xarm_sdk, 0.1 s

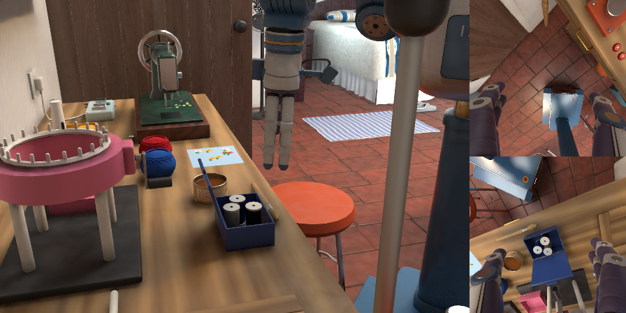R 523 -264 181, 1 -6 -100, 89 45 -2, 126, tips 0 -75 146, 12 74 147, -12 74 147. L 659 225 204, 0 0 -100, 0 -100 0, 126, tips 0 75 145, 12 -74 147, -12 -74 147. Camera 1126 38 424, -78 -50 -37, -53 85 -2
right.set_servo_cartesian([523.3, -264.5, 180.9, -178.8, 3.2, 117.1])
right.set_gripper_position(850)
right.move_thumb(0.0, -75.4, 145.6)
right.move_index(11.5, 74.1, 146.5)
right.move_middle(-11.5, 73.5, 147.0)
left.set_servo_cartesian([659.2, 224.7, 203.5, -180.0, 0.2, 0.0])
left.set_gripper_position(850)
left.move_thumb(0.0, 75.2, 145.4)
left.move_index(11.5, -74.1, 146.5)
left.move_middle(-11.5, -74.1, 146.5)

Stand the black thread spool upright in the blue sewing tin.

right.set_servo_cartesian([523.0, -259.6, 192.8, -178.8, 3.1, 117.2])
right.move_thumb(0.0, -75.3, 145.7)
right.move_index(11.5, 74.2, 146.9)
right.move_middle(-11.5, 73.4, 147.0)
left.set_servo_cartesian([659.5, 224.8, 203.6, -180.0, 0.1, 0.0])
